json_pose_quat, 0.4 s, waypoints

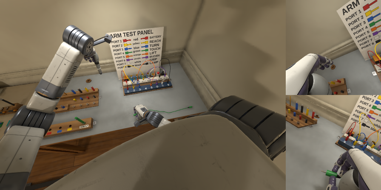R 378 -114 49, 19 30 -94, 98 -7 17, 1, tips 18 34 105, 19 57 107, 7 43 70, -10 40 62, -21 39 56. L 625 -13 356, 0 0 -100, -100 0 0, 96, tips 15 12 123, 21 -106 124, 4 -106 125, -13 -107 122, -28 -104 102. Base. Camera 111 -32 741, 48 -25 -84, -46 -89 0
{"right": {"position": [0.378, -0.114, 0.049], "rotation": [0.043, -0.712, -0.679, -0.173], "gripper": 0.001, "thumb": [0.018, 0.034, 0.105], "index": [0.019, 0.057, 0.107], "middle": [0.007, 0.043, 0.070], "ring": [-0.010, 0.040, 0.062], "little": [-0.021, 0.039, 0.056]}, "left": {"position": [0.625, -0.013, 0.356], "rotation": [0.000, 0.707, -0.707, 0.000], "gripper": 0.096, "thumb": [0.015, 0.012, 0.123], "index": [0.021, -0.106, 0.124], "middle": [0.004, -0.106, 0.125], "ring": [-0.013, -0.107, 0.122], "little": [-0.028, -0.104, 0.102]}, "base": [0.000, 0.000, 0.000]}

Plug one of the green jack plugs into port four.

{"right": {"position": [0.432, -0.172, 0.086], "rotation": [-0.125, -0.592, -0.788, -0.109], "gripper": 0.000, "thumb": [0.019, 0.039, 0.103], "index": [0.020, 0.051, 0.104], "middle": [0.007, 0.043, 0.066], "ring": [-0.010, 0.041, 0.058], "little": [-0.021, 0.040, 0.052]}}
